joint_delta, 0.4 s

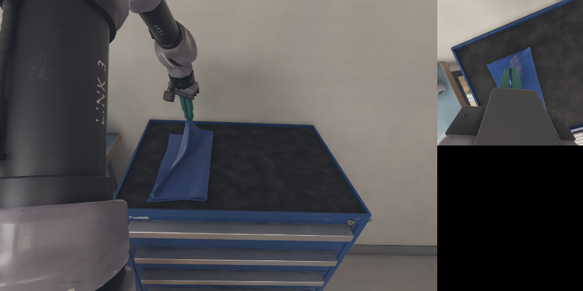R joints -54 39 -14 88 -3 41 10, 735 399 1075, 27 17 -95, 34 -94 -7, 4. Camera 292 -152 1460, 60 55 -58, 70 -71 4

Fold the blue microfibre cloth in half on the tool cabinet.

R437540480508521391593496
